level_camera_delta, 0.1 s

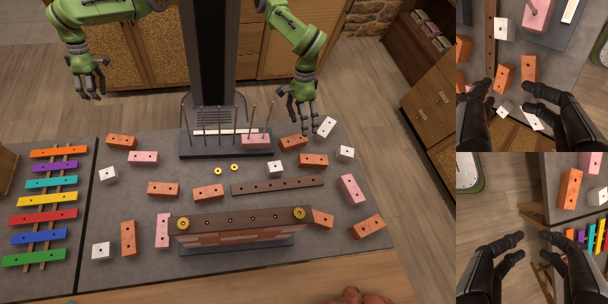R -459 674 595, 0 94 -34, -2 -34 -94, 24, tips 18 -20 146, 18 20 147, -18 20 146, -18 -20 146. L 256 668 495, 10 95 -31, -30 33 90, 50, tips 19 -9 136, 18 -74 147, -18 -74 147, -18 -8 133. Base. Camera 782, 2 88 48, 100 -2 0

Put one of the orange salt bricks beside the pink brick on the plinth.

R500500500500500500501t500501500i500500500m500500500r500500500 L517499499498500499499t500500500i500501500m500500500r500500500 B500500500
